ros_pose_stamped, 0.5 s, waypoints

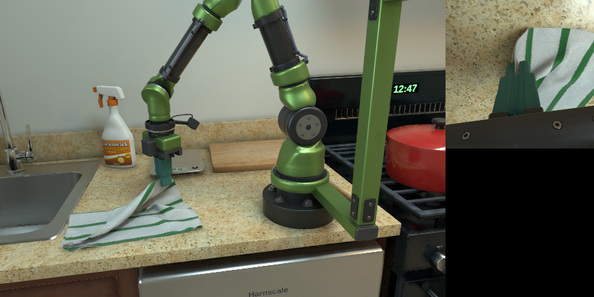R 312 -99 69, 2 -5 -100, -59 81 -5, 3. Camera 271 681 394, -13 -94 -31, -99 15 -4
pose: {position: {x: 0.3117, y: -0.0994, z: 0.0686}, orientation: {x: -0.311, y: 0.950, z: -0.028, w: 0.002}}
gripper: {position: 0.0026}

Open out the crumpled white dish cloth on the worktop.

pose: {position: {x: 0.2707, y: -0.0500, z: 0.0532}, orientation: {x: -0.142, y: 0.975, z: -0.171, w: 0.001}}
gripper: {position: 0.0037}
